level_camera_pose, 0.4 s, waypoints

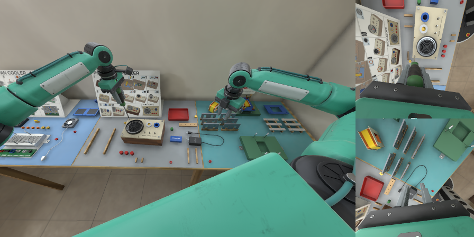R 222 428 396, 0 100 -1, 64 0 -77, 30. L -284 381 462, 2 100 0, -17 0 -98, 29. Base. Head -20 49. Camera 616, 0 75 66, 100 0 0
R556607349500600499564500423030 L429595365502600500483500402029 B500500500 E500500

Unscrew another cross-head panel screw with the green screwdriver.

L428596365501600497410499456000
